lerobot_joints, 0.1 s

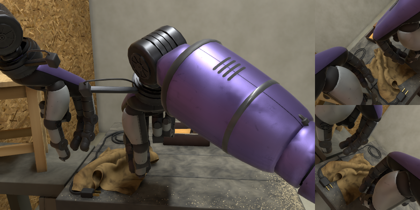R joints 14 20 -46 124 -1 -81 35, 562 -82 57, 3 1 -100, 96 29 3, 0, tips 27 68 214, 41 93 218, 10 94 218, -17 71 101, -39 71 91. L joints 18 20 -45 127 3 -89 35, 562 88 105, 0 0 -100, -96 29 0, 32, tips 26 -52 218, 42 -111 219, 11 -111 219, -17 -70 115, -37 -69 104. Torso joints 357. Camera -192 -238 438, 95 14 -28, 14 -99 -3
{"right_j1.pos": 14.3, "right_j2.pos": 20.3, "right_j3.pos": -45.6, "right_j4.pos": 123.7, "right_j5.pos": -1.2, "right_j6.pos": -81.2, "right_j7.pos": 35.1, "right_grip.pos": 0, "right_thumb_x.pos": 27.2, "right_thumb_y.pos": 67.8, "right_thumb_z.pos": 214.3, "right_index_x.pos": 41.3, "right_index_y.pos": 92.5, "right_index_z.pos": 218.3, "right_middle_x.pos": 10.0, "right_middle_y.pos": 93.6, "right_middle_z.pos": 217.6, "right_ring_x.pos": -16.8, "right_ring_y.pos": 71.5, "right_ring_z.pos": 101.1, "right_little_x.pos": -38.9, "right_little_y.pos": 71.3, "right_little_z.pos": 91.1, "left_j1.pos": 18.5, "left_j2.pos": 20.4, "left_j3.pos": -45.4, "left_j4.pos": 127.3, "left_j5.pos": 2.9, "left_j6.pos": -88.9, "left_j7.pos": 35.0, "left_grip.pos": 19, "left_thumb_x.pos": 26.1, "left_thumb_y.pos": -52.5, "left_thumb_z.pos": 218.1, "left_index_x.pos": 41.6, "left_index_y.pos": -111.1, "left_index_z.pos": 219.2, "left_middle_x.pos": 10.7, "left_middle_y.pos": -110.7, "left_middle_z.pos": 219.3, "left_ring_x.pos": -17.4, "left_ring_y.pos": -70.1, "left_ring_z.pos": 115.4, "left_little_x.pos": -37.2, "left_little_y.pos": -68.6, "left_little_z.pos": 104.1, "t1.pos": 357.0}

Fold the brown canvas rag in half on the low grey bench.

{"right_j1.pos": 13.8, "right_j2.pos": 17.9, "right_j3.pos": -46.4, "right_j4.pos": 122.9, "right_j5.pos": -5.4, "right_j6.pos": -83.2, "right_j7.pos": 37.5, "right_grip.pos": 23, "right_thumb_x.pos": 26.3, "right_thumb_y.pos": 48.6, "right_thumb_z.pos": 217.1, "right_index_x.pos": 41.3, "right_index_y.pos": 109.5, "right_index_z.pos": 219.3, "right_middle_x.pos": 11.0, "right_middle_y.pos": 115.4, "right_middle_z.pos": 220.4, "right_ring_x.pos": -16.8, "right_ring_y.pos": 70.5, "right_ring_z.pos": 115.1, "right_little_x.pos": -37.5, "right_little_y.pos": 68.3, "right_little_z.pos": 102.9, "left_j1.pos": 18.4, "left_j2.pos": 20.5, "left_j3.pos": -45.4, "left_j4.pos": 127.3, "left_j5.pos": 2.9, "left_j6.pos": -88.8, "left_j7.pos": 35.0, "left_grip.pos": 19, "left_thumb_x.pos": 26.1, "left_thumb_y.pos": -52.5, "left_thumb_z.pos": 218.0, "left_index_x.pos": 41.9, "left_index_y.pos": -111.4, "left_index_z.pos": 219.8, "left_middle_x.pos": 10.7, "left_middle_y.pos": -110.1, "left_middle_z.pos": 219.4, "left_ring_x.pos": -17.5, "left_ring_y.pos": -70.1, "left_ring_z.pos": 115.3, "left_little_x.pos": -37.2, "left_little_y.pos": -68.5, "left_little_z.pos": 104.1, "t1.pos": 357.0}
